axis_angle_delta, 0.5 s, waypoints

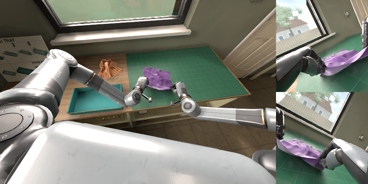R 517 -169 854, 52 26 -81, 84 0 54, 0, tips 13 43 122, 24 48 124, 6 46 124, -12 44 119. L 518 13 857, 52 -25 -82, -85 -1 -53, 0, tips 13 -43 124, 24 -49 124, 6 -52 125, -13 -47 121. Base. Head 10 60. Camera 116 11 1420, 49 9 -87, 17 -98 0

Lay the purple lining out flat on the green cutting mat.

right position: -2.1 0.0 -1.7; rotation: -0.15 -0.99 0.00 1.2; thumb: 0.7 2.5 -1.2; index: -0.2 -1.6 -0.7; middle: 0.0 -0.7 -0.4; ring: 0.0 0.0 0.0
left position: -2.0 0.0 -1.7; rotation: -0.05 -1.00 -0.01 1.7; thumb: 0.8 -3.0 -1.4; index: -0.2 1.7 -0.8; middle: 0.0 1.0 -0.5; ring: 0.0 0.0 0.0
base: 0.0 0.0 0.0
head: -0.1 -0.1
